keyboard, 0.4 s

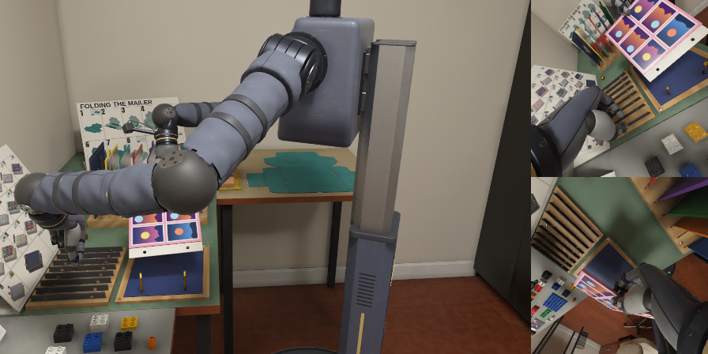R -257 446 1081, 22 33 -92, -9 94 32, 0, tips 16 39 125, 24 55 125, 7 54 125, -10 42 56, -22 42 51. L -389 502 826, 0 100 0, 11 0 -99, 3, tips 15 -34 124, 16 -60 126, 6 -44 75, -10 -41 66, -22 -39 60. Base. Camera 631, 1 35 94, 100 -2 0

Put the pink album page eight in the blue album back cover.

R> d9 f27 s22 k8 e6 l2 x1
